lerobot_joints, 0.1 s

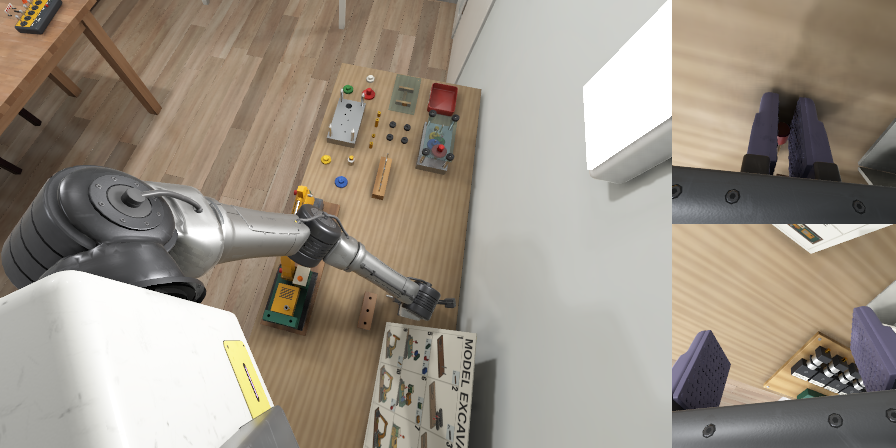R joints -57 2 0 142 0 -86 1, 60 -240 210, -2 -1 -100, 2 -100 1, 94. L joints 31 7 -76 57 28 -67 -165, 423 45 16, 7 10 -99, -68 -72 -12, 12. Torso joints 614. Base. Head 61 69. Camera 187 49 937, 18 31 -93, 87 -49 0
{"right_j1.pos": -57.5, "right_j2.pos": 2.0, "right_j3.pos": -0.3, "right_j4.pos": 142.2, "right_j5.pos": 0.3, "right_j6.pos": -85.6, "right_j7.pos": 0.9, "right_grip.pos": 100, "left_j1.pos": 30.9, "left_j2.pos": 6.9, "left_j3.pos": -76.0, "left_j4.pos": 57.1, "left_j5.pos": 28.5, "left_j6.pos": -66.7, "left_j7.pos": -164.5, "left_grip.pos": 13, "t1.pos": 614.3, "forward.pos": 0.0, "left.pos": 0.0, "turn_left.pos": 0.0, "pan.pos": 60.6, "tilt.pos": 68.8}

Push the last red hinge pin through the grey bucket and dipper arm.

{"right_j1.pos": -57.4, "right_j2.pos": 1.9, "right_j3.pos": -0.3, "right_j4.pos": 142.2, "right_j5.pos": 0.2, "right_j6.pos": -85.6, "right_j7.pos": 0.9, "right_grip.pos": 100, "left_j1.pos": 31.0, "left_j2.pos": 8.3, "left_j3.pos": -75.3, "left_j4.pos": 59.5, "left_j5.pos": 29.2, "left_j6.pos": -68.2, "left_j7.pos": -163.8, "left_grip.pos": 6, "t1.pos": 614.3, "forward.pos": -0.1, "left.pos": -0.1, "turn_left.pos": 0.0, "pan.pos": 60.5, "tilt.pos": 68.8}
